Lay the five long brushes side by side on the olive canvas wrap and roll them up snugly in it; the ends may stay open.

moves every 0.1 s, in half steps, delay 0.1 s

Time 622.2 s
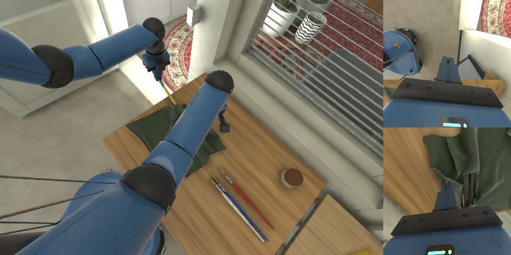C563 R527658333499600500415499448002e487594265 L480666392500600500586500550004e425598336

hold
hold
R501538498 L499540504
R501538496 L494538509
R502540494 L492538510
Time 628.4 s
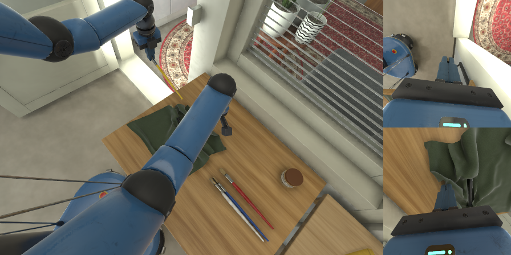C563 R528657330499600500415499448002e487595263 L473659414504600503583495555004e425590349

L546534482506494491500
L551534475506492491500
L553534469505494493500
L558538467505496493500
L561540464505496493500
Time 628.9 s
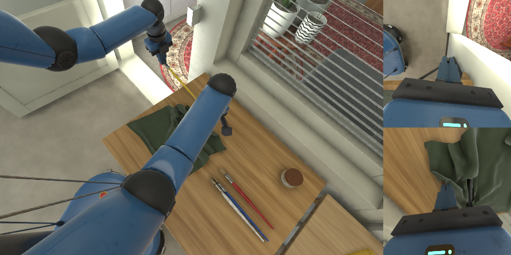C563 R528657330499600500415499448002e487595263 L486658407510599508579487559004e428592344

L562542462505496493500
L560542461502496494500
L557544460501496496500
L553544458501498496500
L548546459501500496500
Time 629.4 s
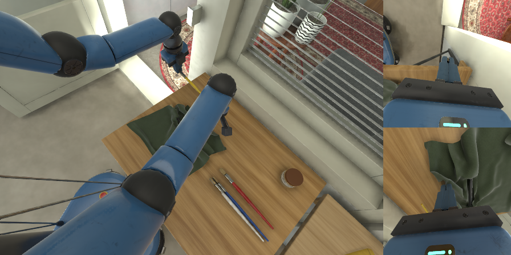C563 R528657330499600500415499448002e487595263 L503659397514598512576481562004e434591339

L547546463
L541548467501498498500
L533548472
L525550475
L521548480
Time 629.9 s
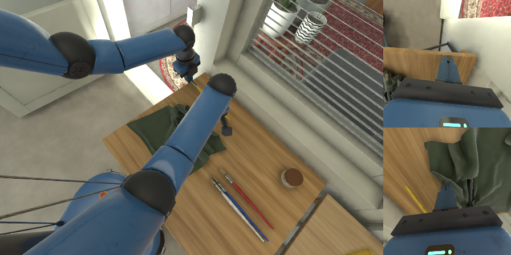C563 R528657330499600500415499448002e487595263 L514661387516598513575480563004e441589336

L515548484
L511550487501500498500
L507550492
L504550495
L503548499
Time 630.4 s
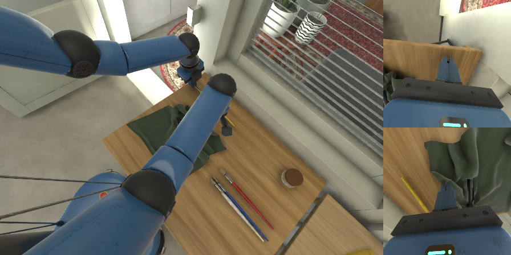C563 R528657330499600500415499448002e487595263 L517664384517598513575479562004e444587335

L500548500
L500548500
L498548499
hold
L500540500
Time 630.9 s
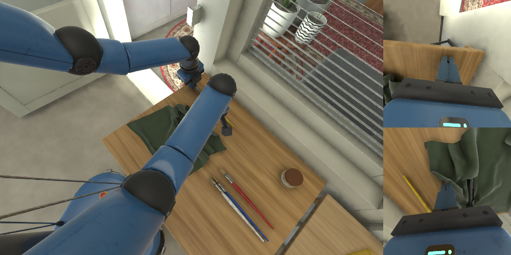C563 R528657330499600500415499448002e487595263 L517667384517598513575479562004e445585336

hold
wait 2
L501540498500500500514
L501540498500500500512
hold
hold
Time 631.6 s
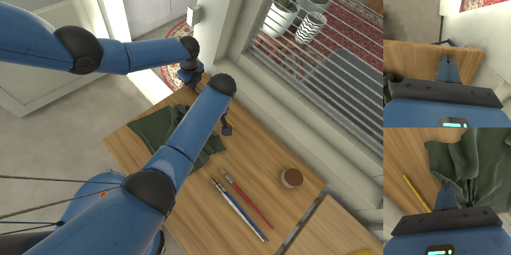C563 R528657330499600500415499448002e487595263 L518667384517598513575479562004e446585336

hold
hold
hold
hold
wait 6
L498530499500500500504
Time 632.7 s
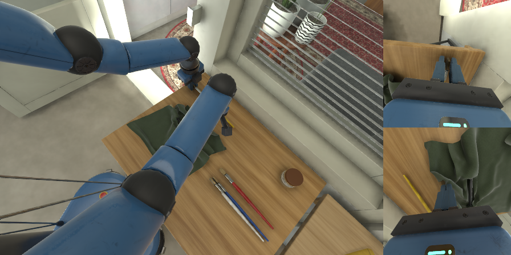C563 R528657330499600500415499448002e487595263 L518667384517598513575479562016e446585336

L494520498499500502503
L491514496
L488512493497500501507
L481510488496502500500
L474508483496502500509
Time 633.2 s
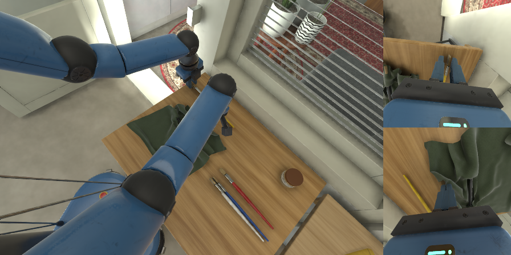C563 R528657330499600500415499448002e487595263 L516661383516598512575480563019e442589334

L466512478493502502500
L460514471490502503505
L455520467488502504500
L452526464488502504505
L450532463486502503500
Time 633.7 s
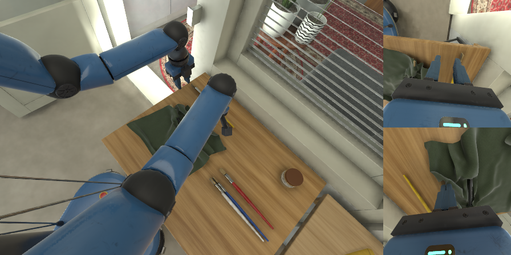C563 R528657330499600500415499448002e487595263 L505654375514599503577487562038e432598329

L450536463486504503504
L451538466488504504500
L454540465488504504500
L459542467488504502500
L466544472490502503503
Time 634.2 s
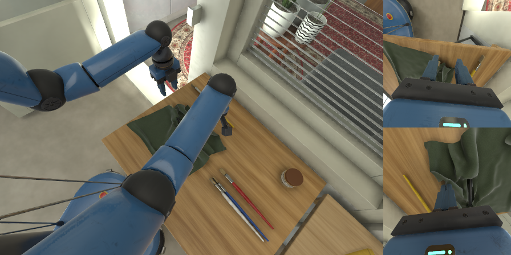C563 R528657330499600500415499448002e487595263 L492653366512599491579496561042e422604323

L473546476493502502500
L479546481494502500500
L489542489496502500500
hold
hold
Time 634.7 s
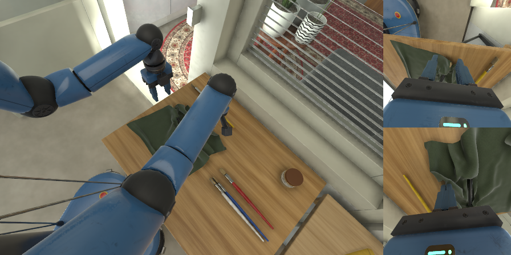C563 R528657330499600500415499448002e487595263 L486654361511598486580500560045e417607320

hold
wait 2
R498542506501500498500
R499548513501498496500
R499552519502496494500
R498556521505496493500
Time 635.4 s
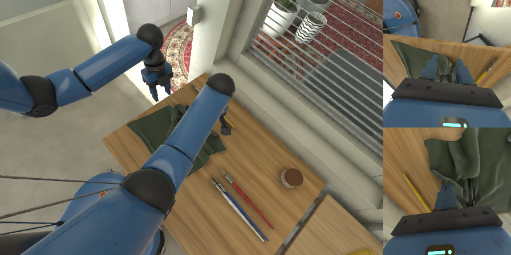C563 R528658331501600501415501447002e487595264 L486654361511598486580500559045e417606321

R500558522505496493500
R501560520505496493500
R502560518504496495500
R499560514504496495500
R500556511503496497500
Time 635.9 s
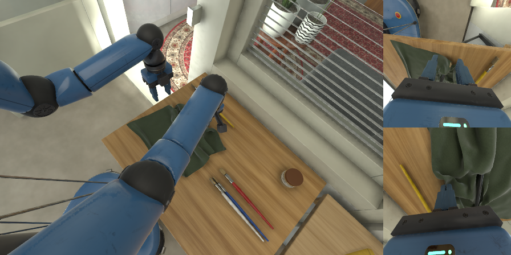C563 R528664337506600504417507444002e487593267 L486654361511598486580500559045e417606321

R502552507501496496520
R502546505
hold
hold
hold
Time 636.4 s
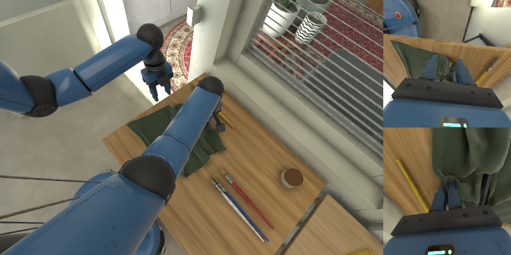C563 R528667339508600506419510442020e487591268 L486654361511598486580500559045e417606321

hold
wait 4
R496530500 L496540505
R491518501499500502505 L491540512500502500503
R484512502 L489538517
R474510507499498502503 L487538521498502499496
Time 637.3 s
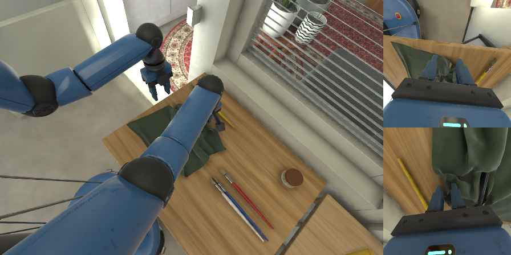C563 R527664339508600506419509442022e486592268 L486654362511598486581500559045e417606321

R460510508 L485540522
R449514510499496504500 L484540524499502497491
R438520510496496505500 L485540526499504497500
R428524513496494505500 L485538526
R424530513496494505500 L486540525498502499500
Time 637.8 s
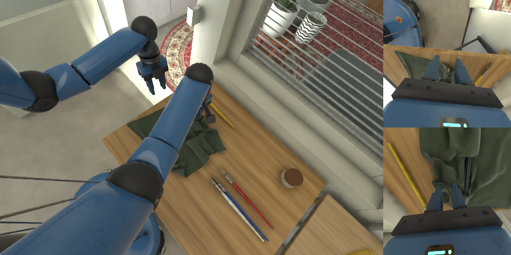C563 R516657341505600504420507440025e481595266 L482654369512598484582500557038e416606324

R422536512496494505503 L487542523498504499496
R427542512496492505500 L487540523
R432546510496492505500 L487540521498502499500
R442550510499494504500 L488542519498502499500
R451552509499494502500 L491542518499502497497
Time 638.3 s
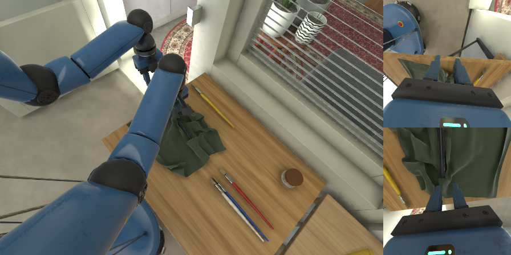C563 R495657345501600501424501435028e473596268 L478654375512598482584500555034e416605328

R461554506499496502500 L492542516499502497507
R472554506499496502500 L492542514498502499500
R481554503 L496542511498502499500
R488554502 L497540507498502499500
R493552502 L498540506
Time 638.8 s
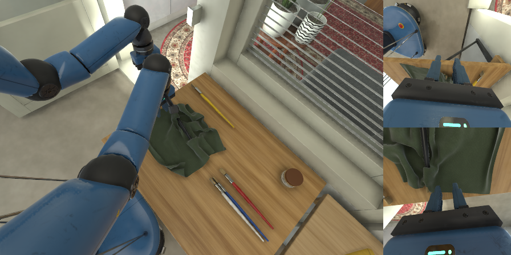C563 R486660346500600500427500432028e470595270 L476655379513597480585500553031e417604331

R496548500 L498540506500502500503
R498544499
L500540500500500500496
hold
hold
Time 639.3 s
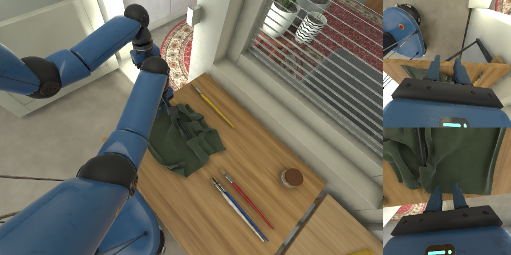C563 R485663347499600500427500432028e469595270 L476655381513597479585500552034e417603331

L500538500500500500506
hold
hold
hold
R499546508500506500500
R500554517500514500500
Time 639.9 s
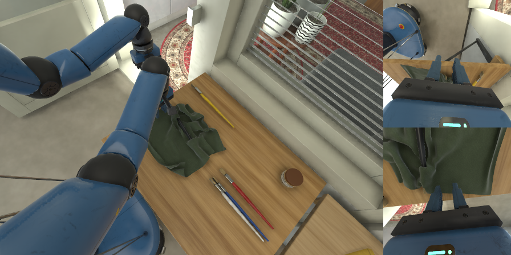C563 R485663347499600500427500432028e469595270 L476655381513597479585500552030e417603332

R499554513
R499554504
R500552500
R501550498
R501546498
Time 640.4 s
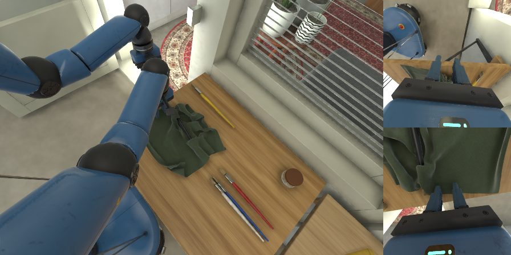C563 R485667349499600500423499436028e470592274 L476655381513597479585500552030e417603332

R500542500
hold
R500540500
hold
R500540500
R500542500
R500544500
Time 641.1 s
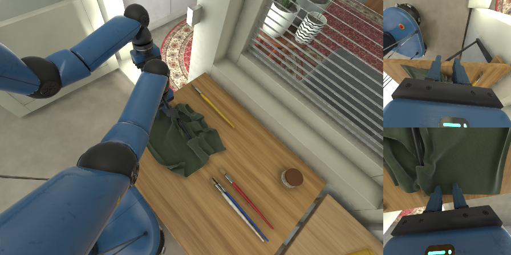C563 R485668349499600500423500436028e470591274 L476655381513597479585500552030e417603332

R500544500
R500544500
hold
R500544500500500500490
R500544500500500500490
R500544500500500500490
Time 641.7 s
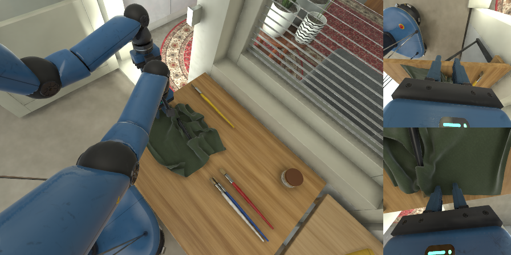C563 R485668349499600500423500436028e470591275 L476655380513597479585500552030e417603332

hold
hold
R499544497500500500491
R499544497500500500491
R499544497498500499495
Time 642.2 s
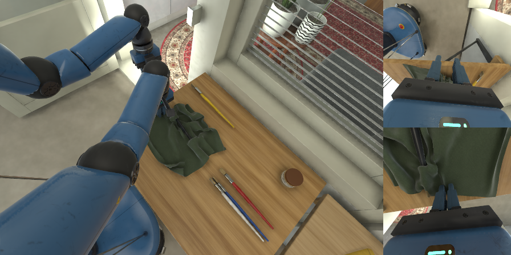C563 R485668349499600500423500436008e470591275 L476655381513597479585500552030e417603332

hold
hold
hold
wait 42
R501538498499500502500
R501530498
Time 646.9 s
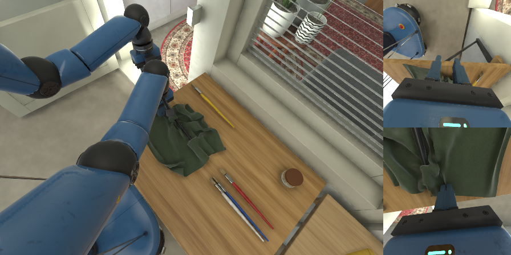C563 R485668349500600500423500436002e470591275 L476655381513597479585500552030e417603332

R504522500
R504520500502502501500
R507520498
R510520495502500501500
R514518497
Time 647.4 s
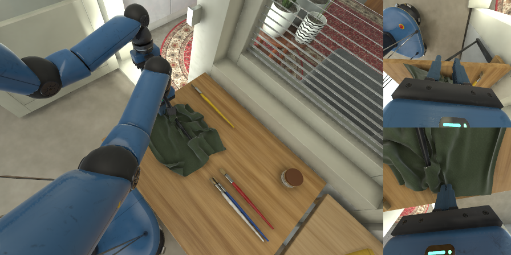C563 R486664349499600500422499437002e471593273 L476655381513597479585500552030e417603332

R517520494501500503500
R520520493503500503500
R523520490505500504500
R525522491505500504500
R528524489503500503500
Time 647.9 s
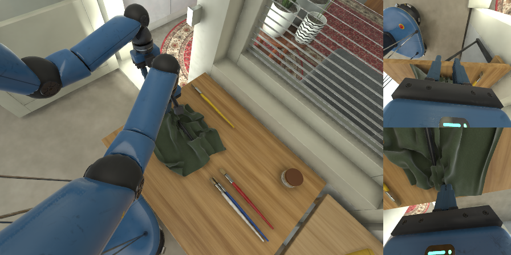C563 R491658347496600503423499437002e473595269 L476655381513597479585500552030e417603332

R529526488503500503500
R530528484505500504500
R531530482505500504500
R529532481503500503500
R527532485503500503500
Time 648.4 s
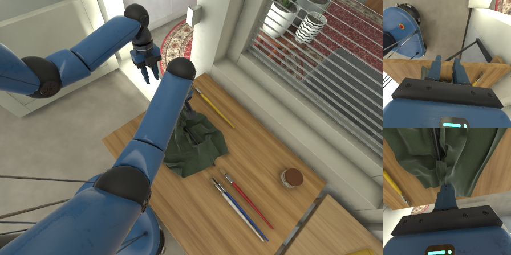C563 R499655343493599508423499437002e476598264 L476655381513597479585500552030e417603332

R525534486504500501500
R520534487504500501500
R515536489
hold
hold
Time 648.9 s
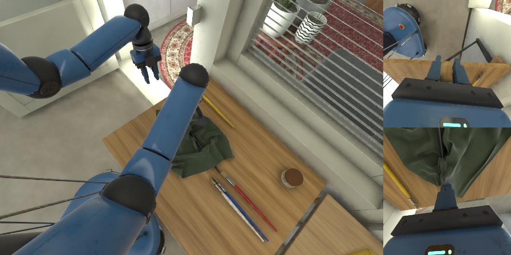C563 R505653340490599510423499436002e478599261 L476655381513597479585500552030e417603332

hold
hold
L506540491498498499500
L514542482495498496505
L519544473493498495500
L523544468491496494503
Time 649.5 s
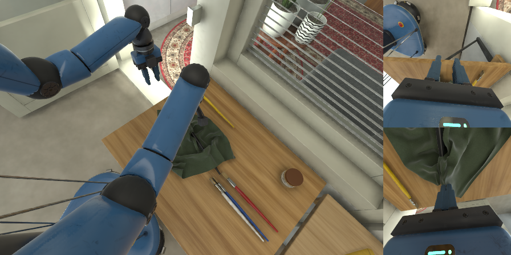C563 R505653340491599510423499436002e478599261 L477655379514596478585500553030e417603331

L527544465491494494500
L527544463490494494500
L528546462488494491500
L531546460488494491503
L531548460488494491500
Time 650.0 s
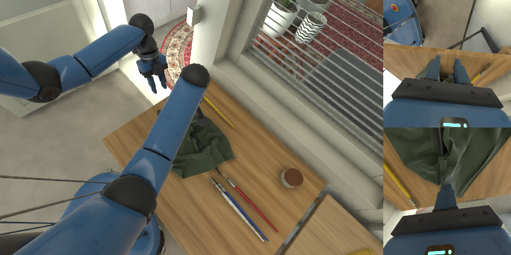C563 R506653340490599510423499436002e478599261 L484657369521593470582500557033e417604329

L528548462490494492504
L526550461490496492500
L527550463490496492500
L523550468491494494500
L519548473493494495500
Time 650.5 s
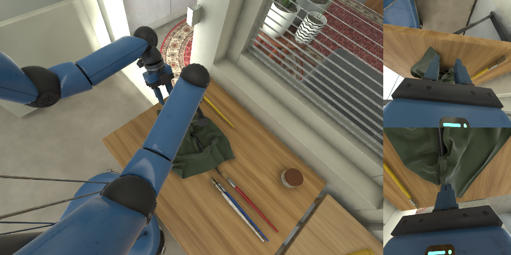C563 R506653340491599510423499437002e478599261 L492659359529588462579500561037e418605326

L515548478493496495500
L511546483495498496500
L506542491
hold
L500540500
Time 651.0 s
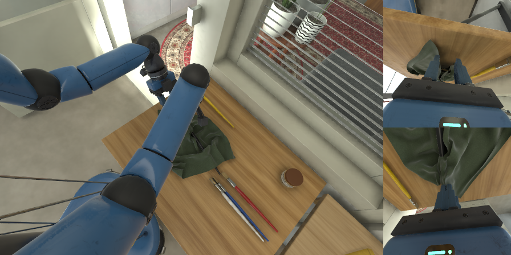C563 R506653340490599510423499436002e478599261 L496661354533585459577500563037e418605325

hold
R501538498502500501500 L500540500498500499493
R500538500503500503500 L502540501497500497500
R500540500503500503500 L504538500494502493483
R500540500503500503500 L505538498488504491500
R500540500505500504500 L507540498487506490484
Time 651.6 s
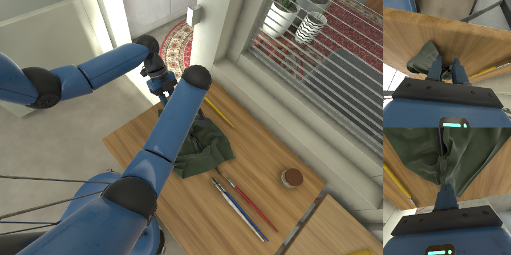C563 R506653339489599512423499436002e479599260 L497661354536582456578500563022e418605325

R500538500507500505500 L508542497485506488500
R500540500509500506500 L508542497485506488496
R501540498508500507500 L509542495485506490500
R501538498508500507500 L510542491487506490500
R500538500509500506500 L509544488488506491500
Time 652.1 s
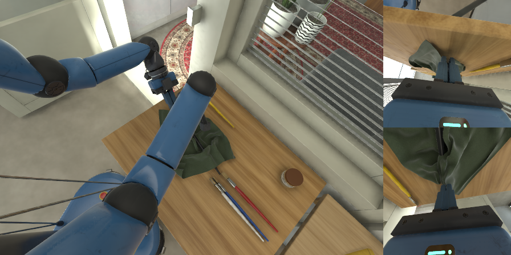C563 R506653339483597519423499436002e479601258 L499662353541571442581500558007e421602331

R500540500509500506500 L509544488490504492500
R498540499506500507500 L508542490493502495500
R499542497504500506500 L506544490496502499500
R498542499505500504500 L506542490498502499500
R500540500506500502500 L506542491498500499511
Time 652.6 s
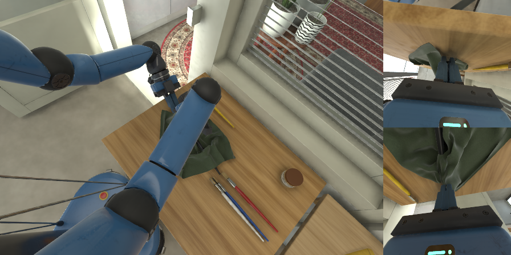C563 R505654339478594525423499436002e480602255 L501663350542565436583500555007e425599335

L506540491
L503538493501500498523
L501540492
L501540492
L502540494
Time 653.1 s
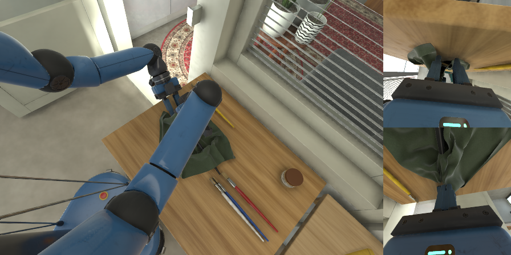C563 R506654339477594527423499436002e480602254 L502663347543564436583500555030e425599334

L503540497
hold
hold
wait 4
L504538491
L507536483
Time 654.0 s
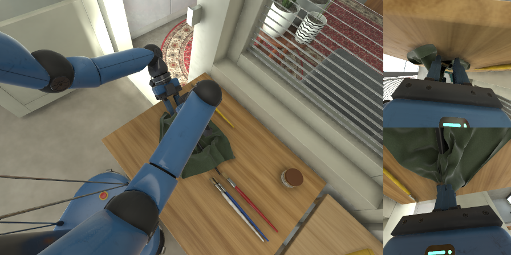C563 R506654340477594527423500436002e480602254 L502663347543564436583500555030e425599333

L508536480
L510538480
L511538483
L510538485
L507540488
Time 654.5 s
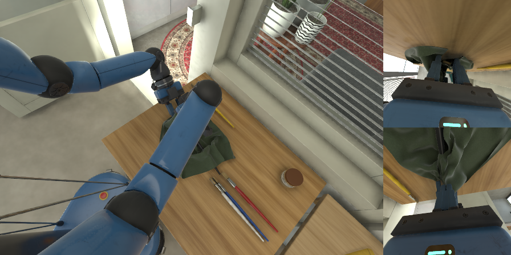C563 R506654339477594527423500436002e480602254 L505663342543564436583500556030e425601330

L506540491
L504538495
hold
hold
hold
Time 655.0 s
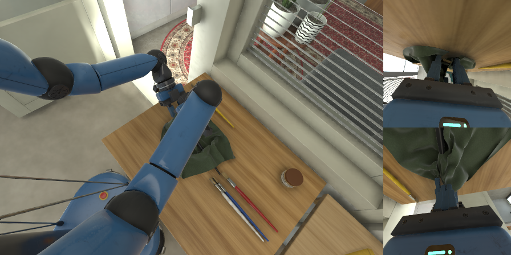C563 R506654339477594527423500436002e480602254 L506663340543564436583500555030e425601329

hold
hold
hold
hold
hold
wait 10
